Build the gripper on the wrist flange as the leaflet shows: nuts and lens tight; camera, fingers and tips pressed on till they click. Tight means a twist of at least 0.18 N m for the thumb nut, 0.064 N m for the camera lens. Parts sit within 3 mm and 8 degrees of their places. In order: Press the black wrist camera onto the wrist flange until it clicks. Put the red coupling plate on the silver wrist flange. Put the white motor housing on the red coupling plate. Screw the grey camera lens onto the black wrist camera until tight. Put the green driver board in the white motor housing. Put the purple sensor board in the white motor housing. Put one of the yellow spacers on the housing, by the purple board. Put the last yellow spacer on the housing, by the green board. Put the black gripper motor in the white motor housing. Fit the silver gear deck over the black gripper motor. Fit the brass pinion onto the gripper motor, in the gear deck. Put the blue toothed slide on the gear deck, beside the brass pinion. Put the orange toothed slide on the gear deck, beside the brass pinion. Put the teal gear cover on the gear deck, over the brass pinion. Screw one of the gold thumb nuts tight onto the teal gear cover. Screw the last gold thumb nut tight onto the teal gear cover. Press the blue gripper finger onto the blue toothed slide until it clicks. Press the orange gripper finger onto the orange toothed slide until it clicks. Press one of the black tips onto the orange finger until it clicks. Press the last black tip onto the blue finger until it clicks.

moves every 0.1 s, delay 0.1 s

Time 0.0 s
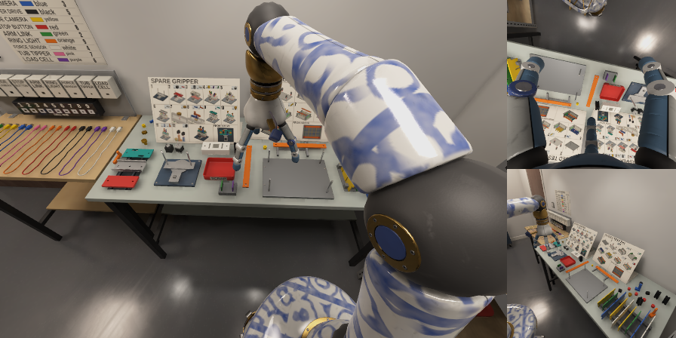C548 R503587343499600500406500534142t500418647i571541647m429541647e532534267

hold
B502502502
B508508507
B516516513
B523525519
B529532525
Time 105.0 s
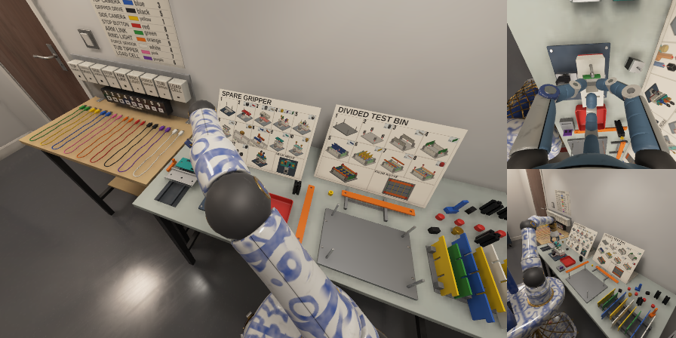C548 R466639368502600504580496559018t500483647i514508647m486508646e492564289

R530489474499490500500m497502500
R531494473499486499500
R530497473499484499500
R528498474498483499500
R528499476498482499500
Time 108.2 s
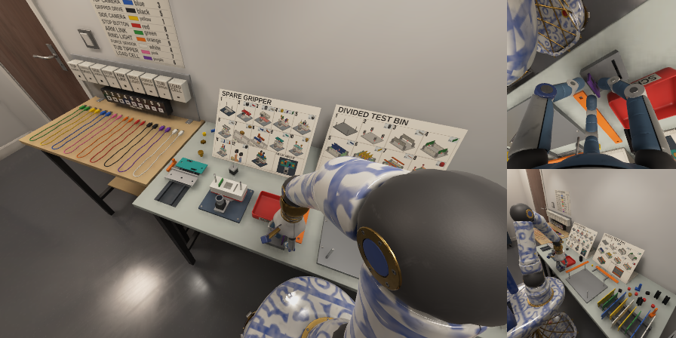C548 R523658317500600500486500599025t500479647i517510647m482510646e529534264

hold
Rt500506500i496497500m504498500
hold
Rt500506500i495497500m504498500
Rt500506500i495498500m504497500
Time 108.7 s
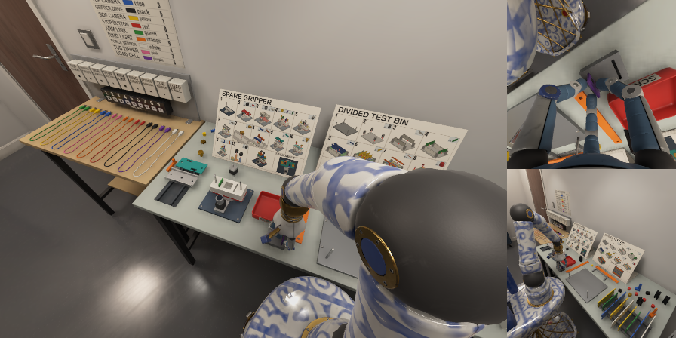C548 R523658317500600500486500599017t500485647i514508647m485509647e528534264

Rt500505500i495498500m504497500
Ri496498500m504497500
Rt500502499i498499499m501499499
Rt500505497i494496496m504498497
Rt500508496i490494494m508496495
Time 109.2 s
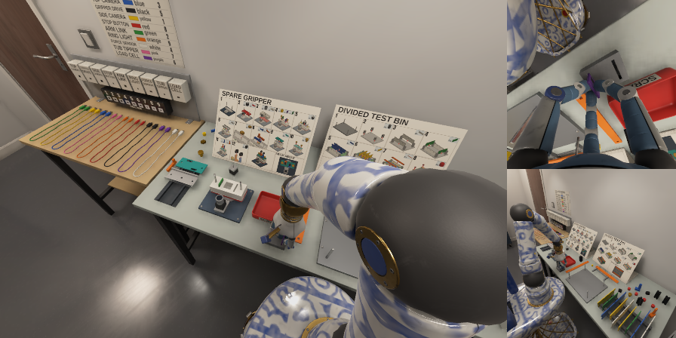C548 R523658317500600500486500599007t500490647i510507647m490506646e529534264

Ri490493493m508496495
Rt500507496i490492493
Ri489492493m505498497
Rm505499498
Rt500506497i490492494
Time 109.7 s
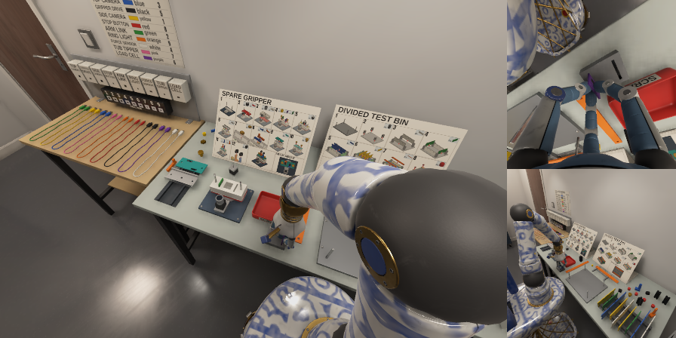C548 R523658317500600500486500599003t500492645i509506646m493503644e529534264

hold
R501498500
R501495500
R500493500i490491493
R500492500
R500492500
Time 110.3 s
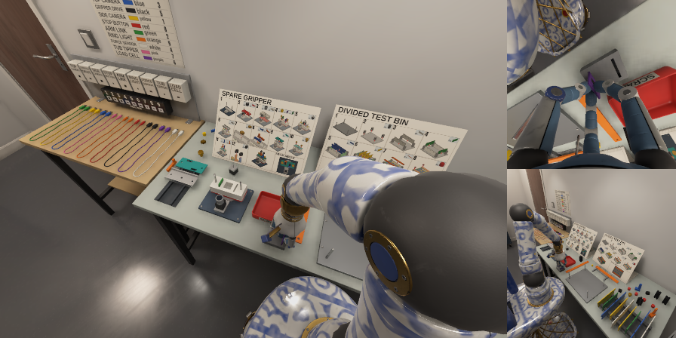C548 R523656317500600500486500599003t500492645i509506646m493503644e530533263

R500491500
R500490500
R500488500i490491493m506500498
R500480500
R501470500
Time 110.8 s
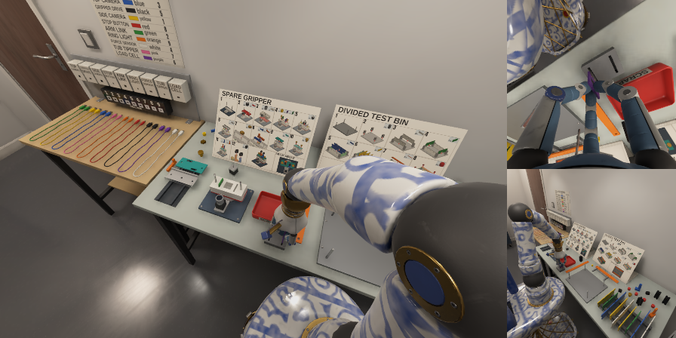C548 R523651317500600500486500599003t500492645i509506646m493503644e534532259

R500460500
R499453501
R492457509500500499500
R481469522i490490493m505501498
R470483532500500499500
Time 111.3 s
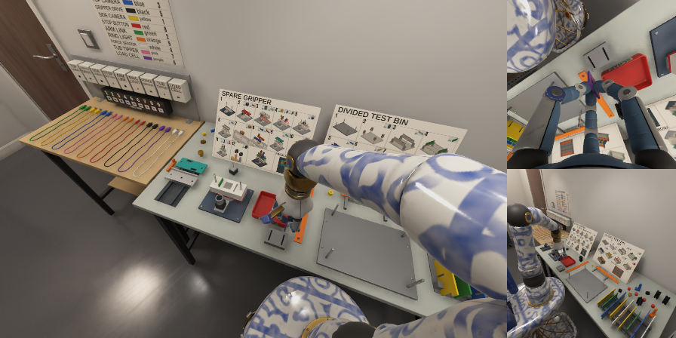C548 R521630319500600500486499599002t500492645i509506646m493503644e545531250

R466493536
R465498537501500500500e454509527
R464500538
R463501538502499500500
R465501539
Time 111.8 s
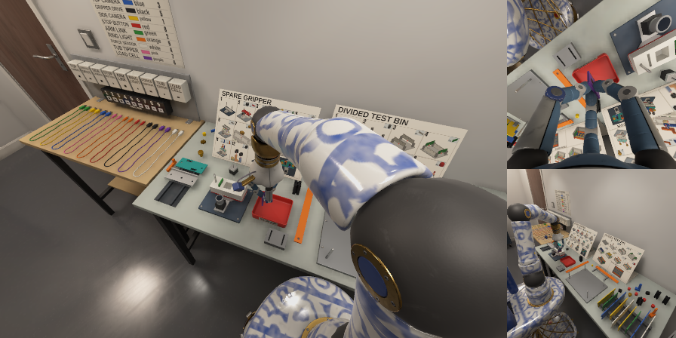C548 R504625338501600500486500599002t500492646i510506646m493503644e524535264

R465501538t501506497m505502499
R464502538
R468510534502499500500
R475525527
R483534517
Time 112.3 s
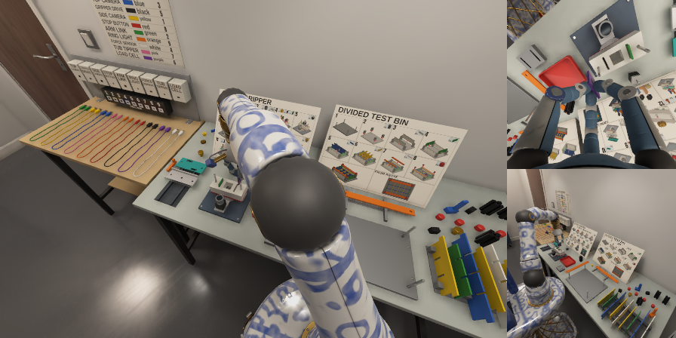C548 R486627358502600502485499599002t500492645i510506646m493503644e507547280

R493537509
R498529502e492508504
R500514500
hold
hold
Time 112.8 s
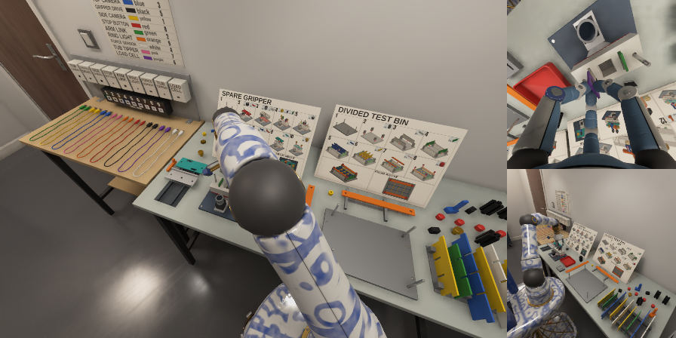C548 R481642362502600502485498599002t500492645i510506646m493503644e502553286

hold
hold
Rt501506497m504503498
hold
hold
R501500499502499502500
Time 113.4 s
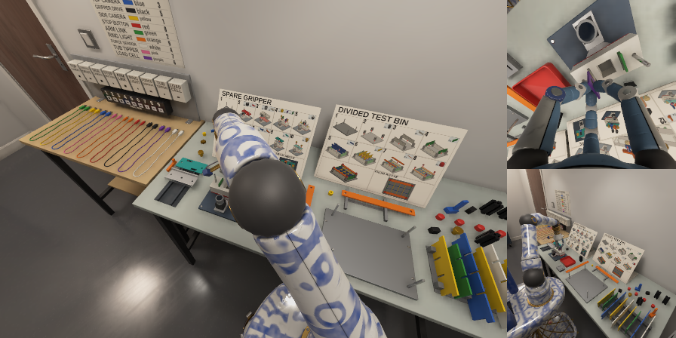C548 R481642362501600503485497599003t500492645i510506646m493504644e502553286

R501501498504499503500
R500501498
R500502499
R500503500
R500504500
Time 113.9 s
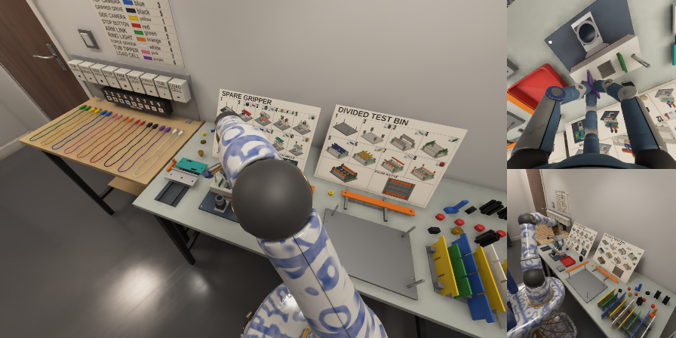C548 R481642362499600506484493598003t500492645i510506646m493504644e503551284

R500505500t501505497i489489492m504503500
R500505500
R501503500
hold
hold
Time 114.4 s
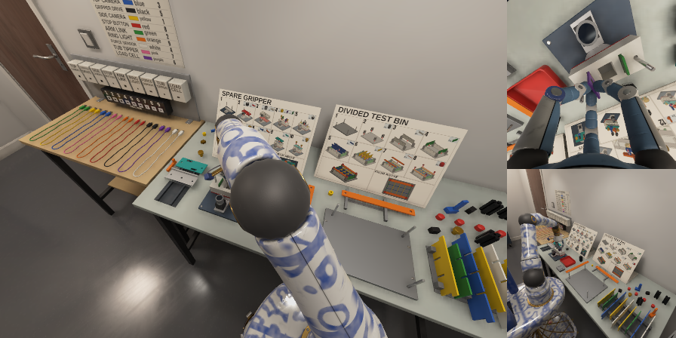C548 R481645362499600506484493598003t500492645i510506646m493504644e502552285

R500500500
R500501500
R500507500t500507497i489494494m506497496
R500513500
R500513500
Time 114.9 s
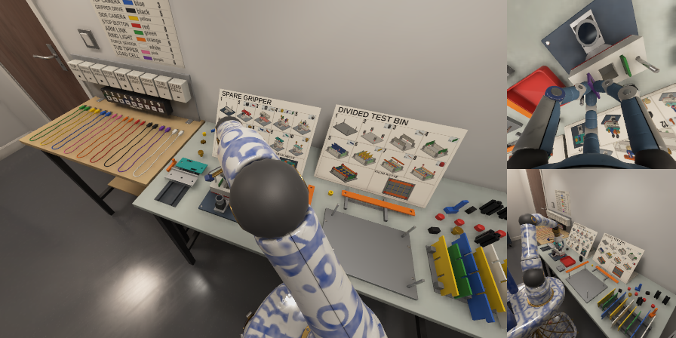C548 R481647362499600506484494598002t500492645i509506646m493503644e502552285

R500508500
R500503500
hold
Rt500505497i492493495m504500498
Rt500504498i493494496m503501499
Rt500503498i495495497m502500499
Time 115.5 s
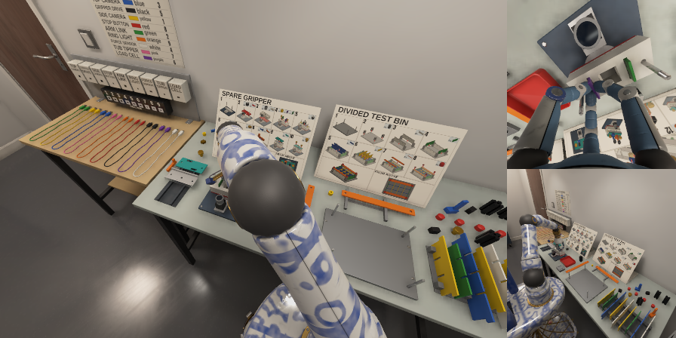C548 R481650362499600506484494598002t500492645i509506646m493503644e501554286

Rt500501500i498498499m501500500
Rt500499500i500500499m500499500
Rt500499500i501501500m499500500
Rt500498500i501501500m498501500
Rt500498500i501501500m498502500
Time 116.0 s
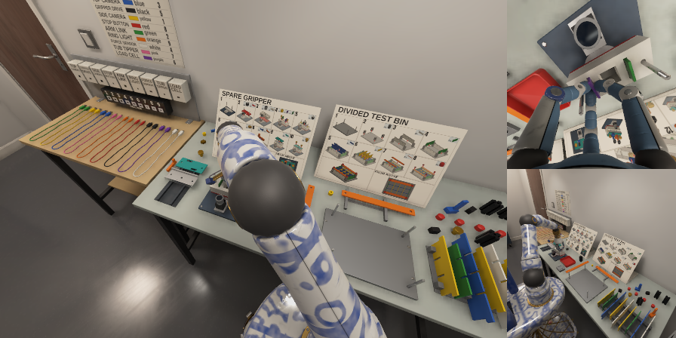C548 R481650362499600506484493598005t500491646i511507647m492503644e501554286

Rt500497500i502502500m498502500
Rt500497500m499501500
Ri501500500
Rt500499500
hold
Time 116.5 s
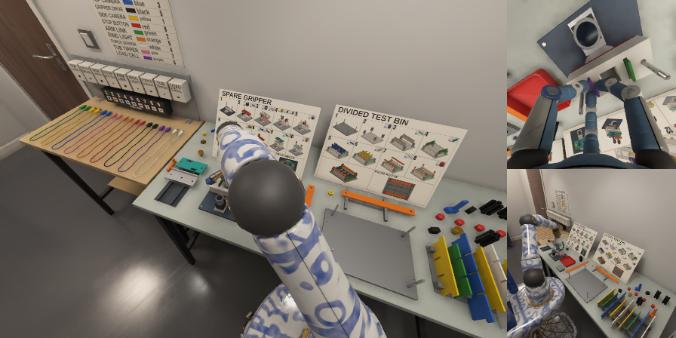C548 R481650362499600506484493598011t500487646i513509647m490505644e501554286

R500496500
R500491500
R500486499t500498500m499501501
R500482499t500497501i501500500m497502502
R501479500
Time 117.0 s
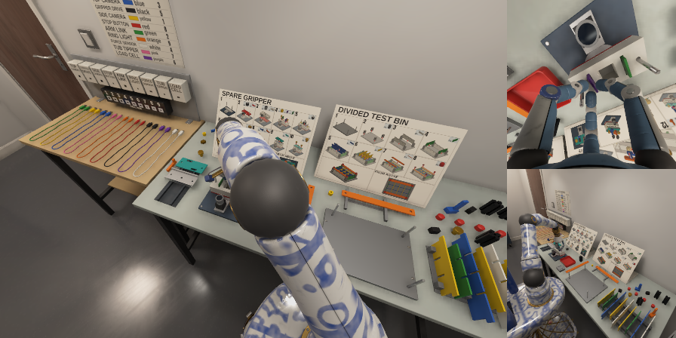C548 R481645362499600506484493598012t500486646i513508647m489505645e502552285

R501479500m497502502
R500487500m498502501
R500496500500500500500
hold
hold
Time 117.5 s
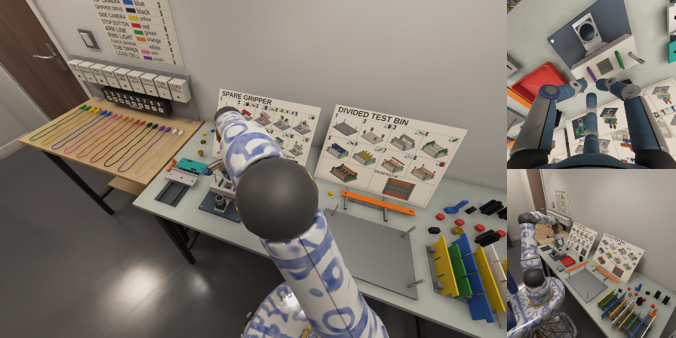C548 R481639362499600507484493598017t500484647i514508647m486508647e504550283

R509487501t500497500i502501500m498501500
R519475501t500492500i506503500m494504500
R535479501t500493500m494503500e515489494
R547492503500499500500
R553498504499498500500m498501500
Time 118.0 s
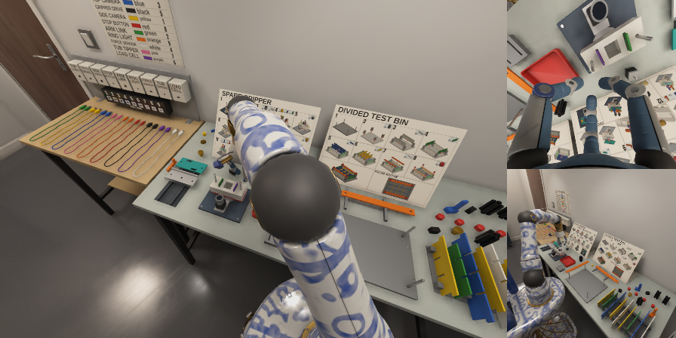C548 R492631363498600507484493598029t500477647i519511647m481511647e509547282

R555499504499497499500
R555500503499497499500
R554500503498497499500
R554499503498496499500
R554500504499496499500
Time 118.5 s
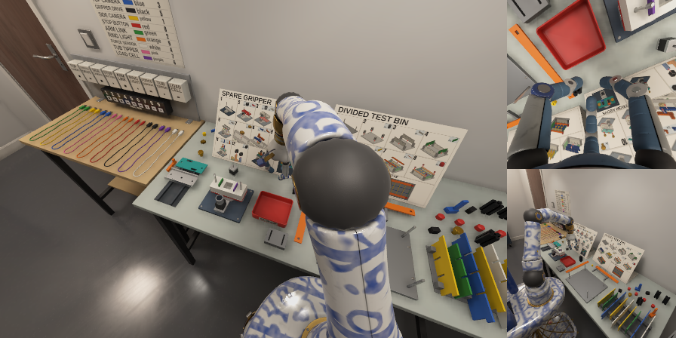C548 R522631364498600505478495597031t500476647i520511647m480512647e520543283

R554500504499497499500e513501510
R554500504499497499500e513503511
R554500503499496499500e516504512
R554500503499496499500
R554500503499497499500
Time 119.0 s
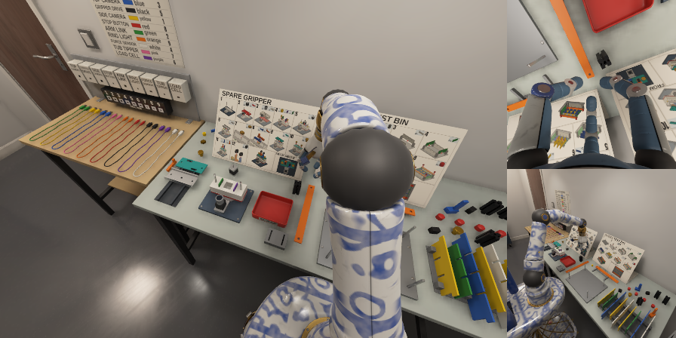C548 R551631366499600503471497596031t500476647i520511647m480512647e529544289

R553503503499497499500
R544516503499496499500
R532532503499496499500
R517544502
R505549501500498499500e499516519
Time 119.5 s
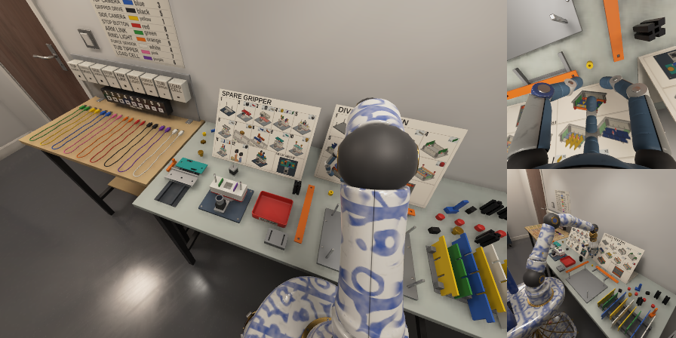C548 R575641367499600500464499593031t500476647i520511647m480512647e539549298

R500547500
R499539500
R500522499500500500500
hold
R499500500
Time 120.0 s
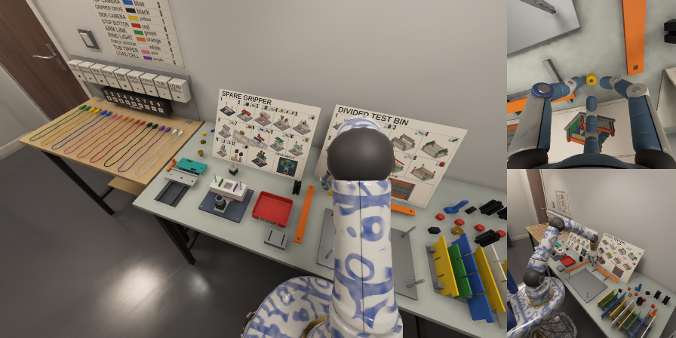C548 R575660367500600500463500593031t500476647i520511647m480512647e539557306

hold
hold
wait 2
R500507498
R499513497
R499514498
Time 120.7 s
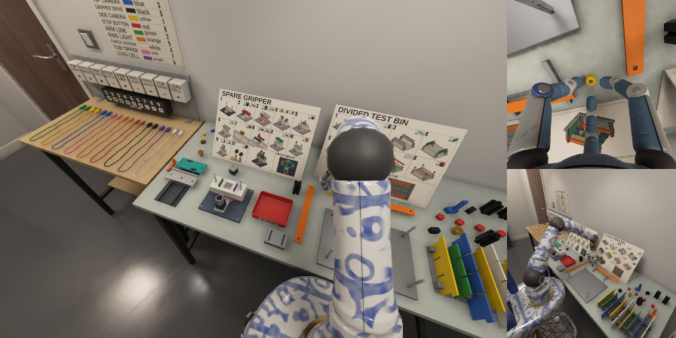C548 R575661367500600500463500593031t500476647i520511647m480512647e539557307

R499510499
R500506499
hold
R500500500
hold
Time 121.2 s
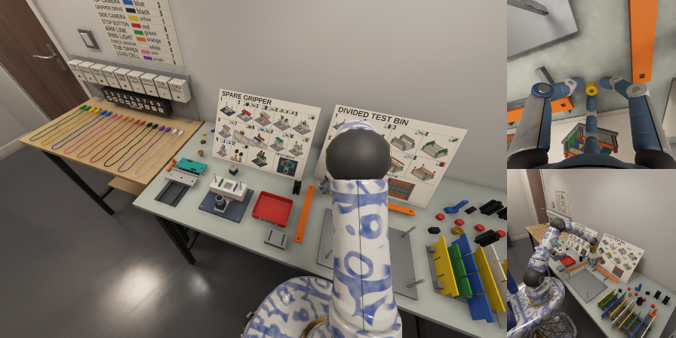C548 R575666367500600500463500593031t500476647i520511647m480512647e539558308

Rt500503500i498499500m503499500
Rt500509500i493496500m508496500
Rt500512500i489494500m511494500
Rt500503499i496498499m504497499
Rt500506497i492495496m508495496
Rt500509495i488493493m511493493
Ri489494494m510494494
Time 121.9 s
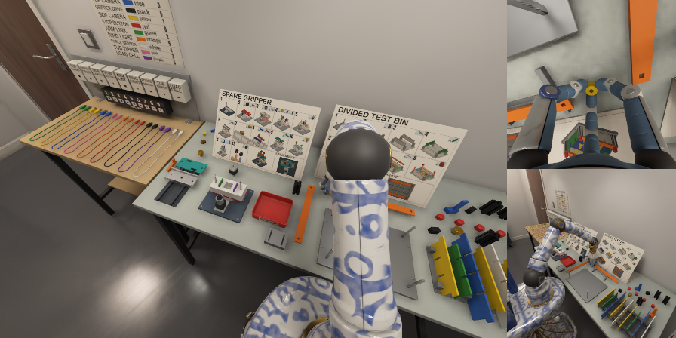C548 R575666367500600500463500593014t500485646i513507646m487507646e539558308

Rt500508497
hold
Ri491494495
hold
R500498500
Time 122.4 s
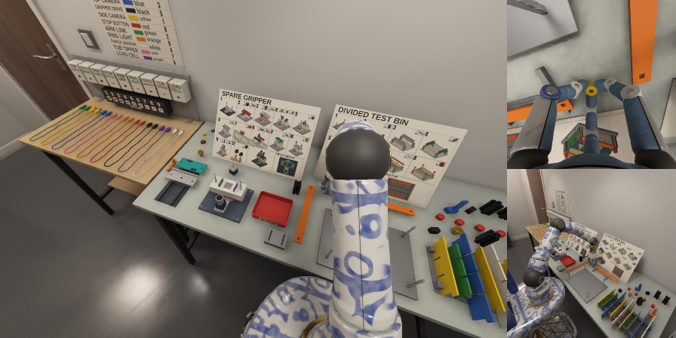C548 R575666367500600500463500593013t500486646i512507646m488507646e539558308

R500494500
R500488500
R500479499
R500475500
R500483500
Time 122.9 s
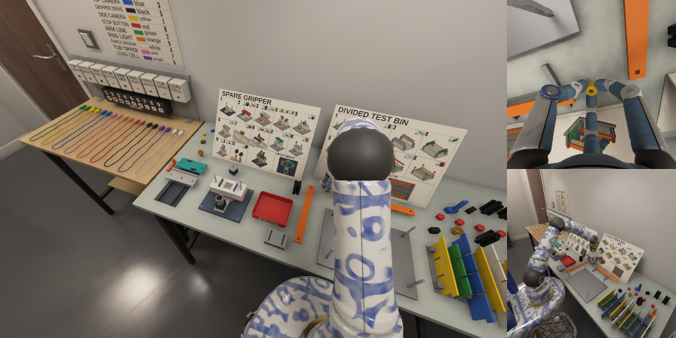C548 R575661366500600500463500593013t500486646i513507646m488507646e539556306

hold
hold
hold
hold
R487491499500499500500
R472481498500497500500
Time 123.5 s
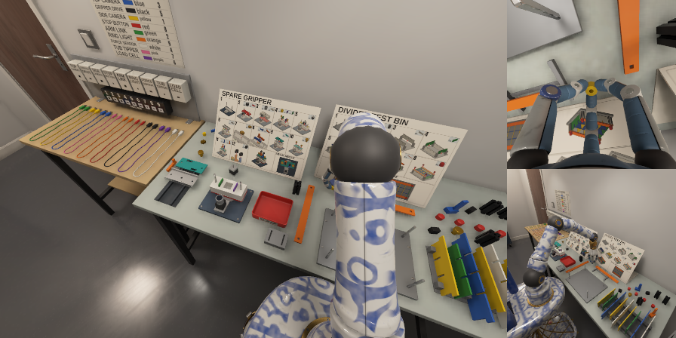C548 R575656367500600500463500593013t500486646i513507646m488507646e539555304

R462474497500493500500e481486482
R459472497499489500500
R457472497499486500500t500508496i491494495m509495496
R456473497499485499500
R454476497499484500500
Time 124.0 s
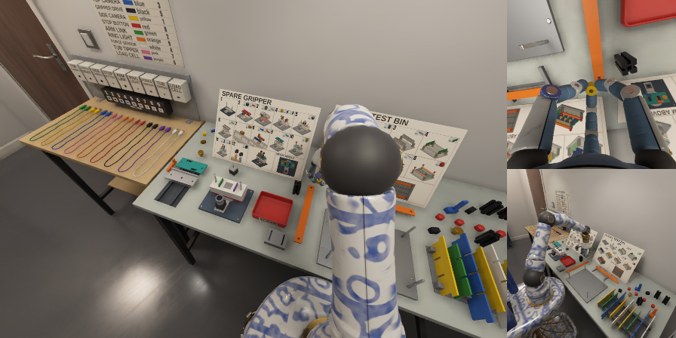C548 R555643365500600500449500586013t500486646i513507646m488507646e531547295

R452481497499484500500
R451487497499484500500
R449491497499484500500
R448496497499484500500
R448499497499484500500e483504498
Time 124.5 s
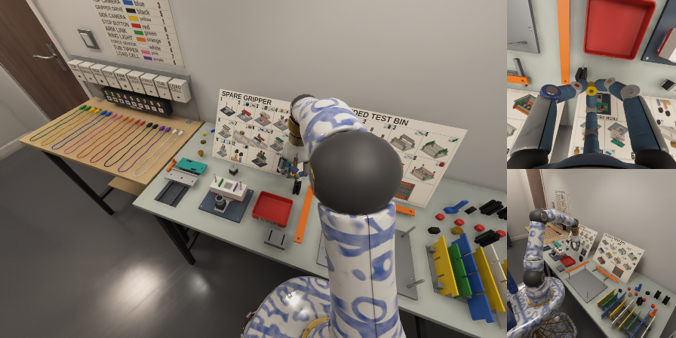C548 R528634364502600499425502567013t500486646i513507646m488507646e525544287

R449500497499484501500e482506499
R449500496499484501500
R448500497499486501500
R449502497499489500500
R457507497500494500500
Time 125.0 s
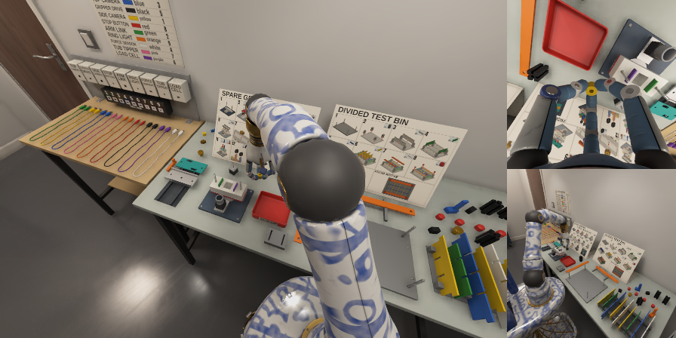C548 R500634362502600498409503542013t500486646i513507646m488507646e516547287

R468510498500497501500
R482507499
hold
hold
hold
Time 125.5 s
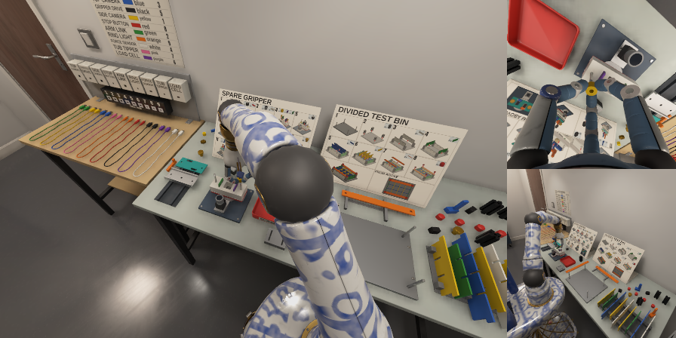C548 R486637361502600497407503536013t500486646i513507646m488507646e510551289

hold
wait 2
R501502500501500500500
R501503499502500501500
R501504499t500508496m508494495
R500504500
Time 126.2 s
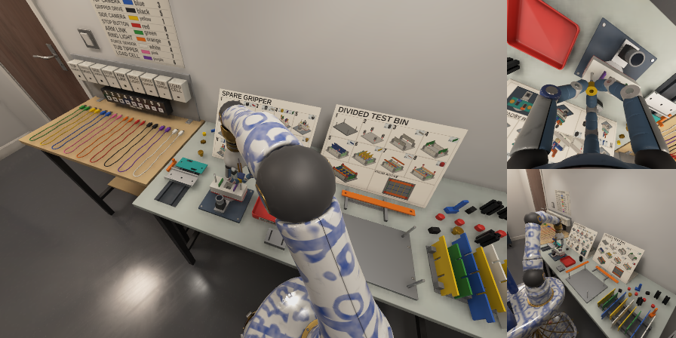C548 R486638361501600499407502536013t500486646i513507646m488507646e510550288

R500504500
hold
hold
R500500500
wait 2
R500502500
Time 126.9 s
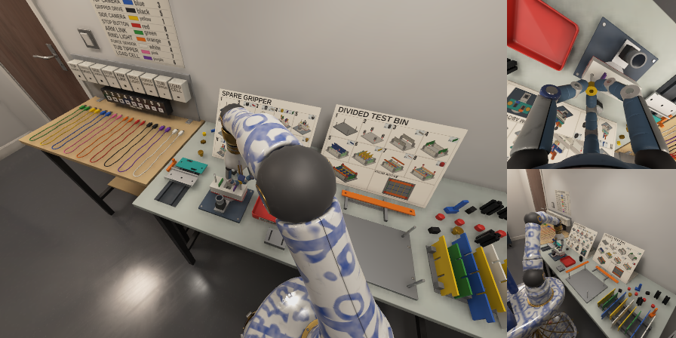C548 R486639361501600499407501536013t500486646i513507646m488507646e510550288

R500505500
R500506500
R500505500
R500503500
hold
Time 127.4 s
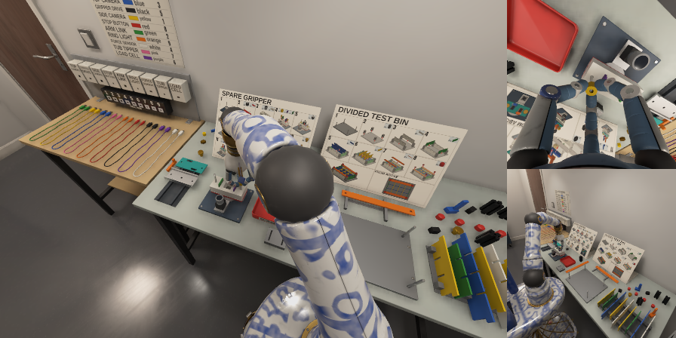C548 R486642361501600499407501536013t500486646i513507646m488507646e510551289

hold
hold
R500511500
R500521500
R500520500
R500512500
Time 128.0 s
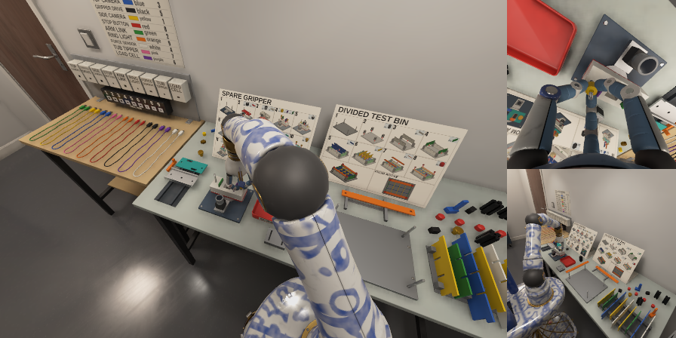C548 R486648361501600499407501536013t500486646i513507646m488507646e509552290

R500505500
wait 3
Rt500504498i496497498m504497498
Rt500501500i499500500m501500500
Rt500499500i501500500m499500500
Rt500499500i501501500m499501500
Rt500498499i502501499m498501499
hold
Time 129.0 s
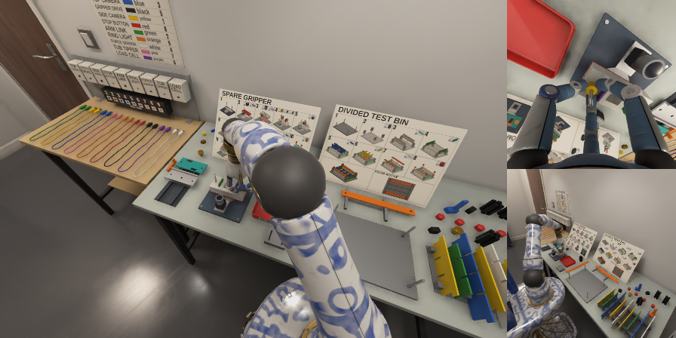C548 R486650361501600499407501536016t500484647i514508646m486508646e509553291

Rt500498500
Ri501501500m499501500
R501497500i501501501m499501501
R501492500t500499500i501501501m499501501
R500483500m499501501e499496494
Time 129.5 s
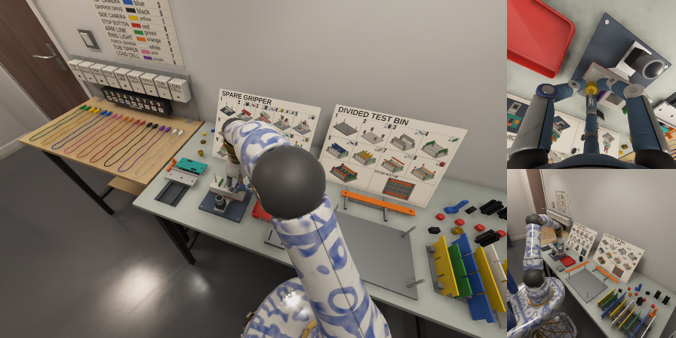C548 R486649361501600499407501536020t500482646i516509646m485509646e509553291

R500473499
R500467499
R501466500
R500474500
R500489500
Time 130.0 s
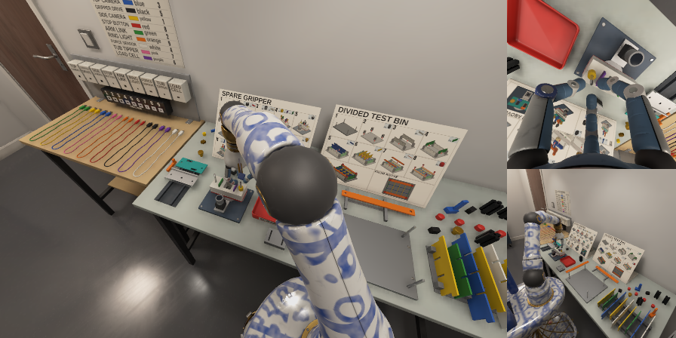C548 R486635361501600499407501536022t500481646i516509647m484510647e511549287

R500498500
hold
hold
B500501500
B500505500
B501509500
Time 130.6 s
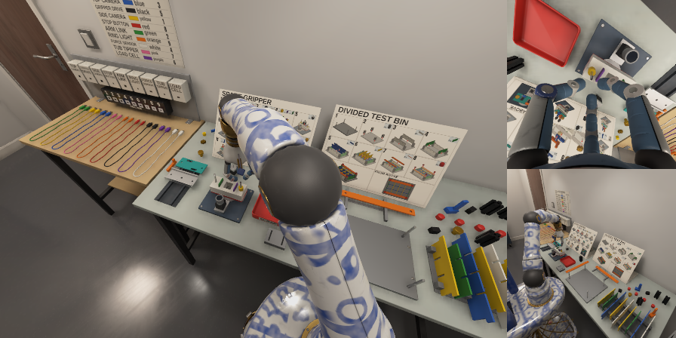C548 R486632361501600499407501536022t500481646i516509647m484510647e511549287

B501513500
B501518500
B501522500
B502526500
B502531500
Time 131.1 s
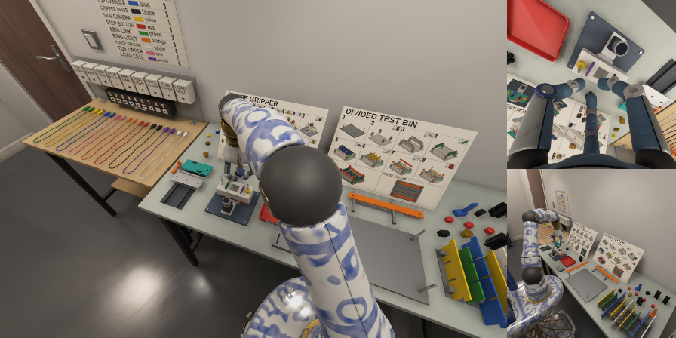C548 R486632361501600499407501536022t500481646i516509647m484510647e511549287

B502535500
B503538500
B503541500
B503543500
B503546500
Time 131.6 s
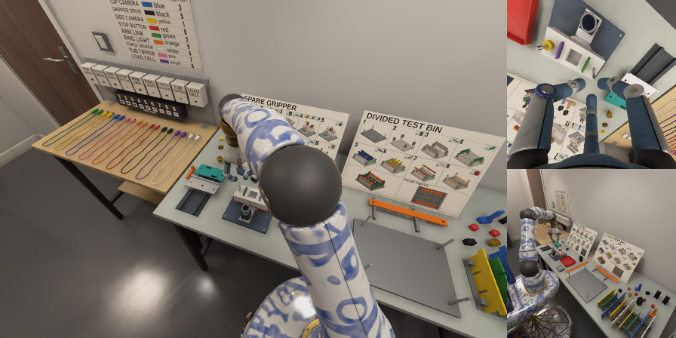C548 R486633361501600499407501536022t500481646i516509647m484510647e511549287

B503548500
B503551499
B504552499
B504553500
B503553500
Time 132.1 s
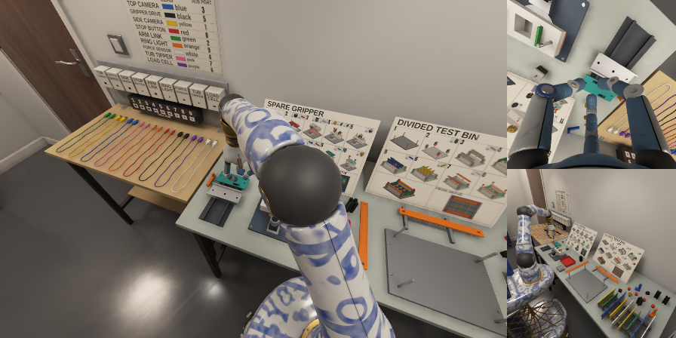C548 R486632361501600499407501536022t500481646i516509647m484510647e511549287

B503554500
B504553500
B504552500
B503551500
B503550500
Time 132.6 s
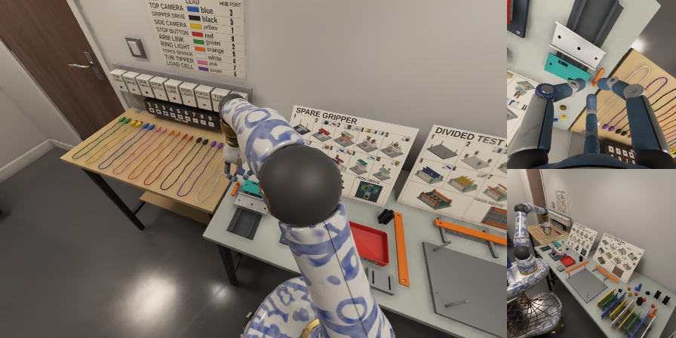C548 R486633361501600499407501536022t500481646i516509647m484510647e511549287

B503548500
B503546500
B503543500
B503540500
B503537500
